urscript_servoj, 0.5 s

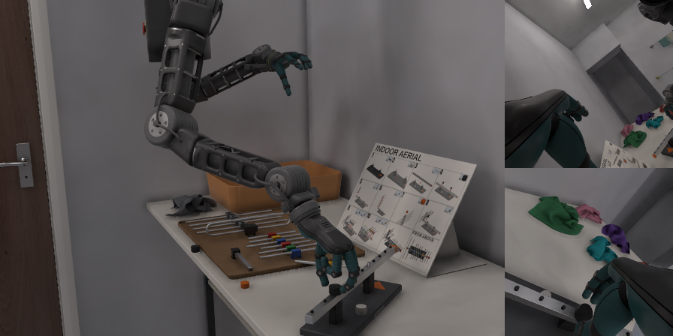R joints -19 11 46 85 16 -42 8, 255 -667 101, 0 -3 -100, 61 -79 2, 35, tips 15 22 124, 24 71 125, 7 72 125, -10 40 66. L joints -19 26 7 135 96 -63 -58, 359 121 459, 24 -66 -71, -24 67 -70, 96, tips 15 12 123, 21 -106 124, 4 -106 125, -13 -107 122. Torso joints 617. Base. Camera -70 -1809 579, 14 97 -20, 99 -15 -4
servoj([-0.3353, 0.1906, 0.8041, 1.4826, 0.2734, -0.7287, 0.1332]) # right
rq_move(162) # right
set_thumb([0.015, 0.022, 0.124]) # right
set_index([0.024, 0.071, 0.125]) # right
set_middle([0.007, 0.072, 0.125]) # right
set_ring([-0.010, 0.040, 0.066]) # right
servoj([-0.3302, 0.4554, 0.1220, 2.3519, 1.6706, -1.0939, -1.0074]) # left
rq_move(0) # left
set_thumb([0.015, 0.012, 0.123]) # left
set_index([0.021, -0.106, 0.124]) # left
set_middle([0.004, -0.106, 0.125]) # left
set_ring([-0.013, -0.107, 0.122]) # left
set_torso([0.617])
set_base([0.000, 0.000, 0.0000])

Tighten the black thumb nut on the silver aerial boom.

servoj([-0.5468, 0.4919, 0.6015, 1.3412, 1.0408, -0.5765, -0.4757]) # right
rq_move(163) # right
set_ring([-0.010, 0.041, 0.065]) # right
servoj([-0.3307, 0.4559, 0.1234, 2.3523, 1.6705, -1.0937, -1.0075]) # left
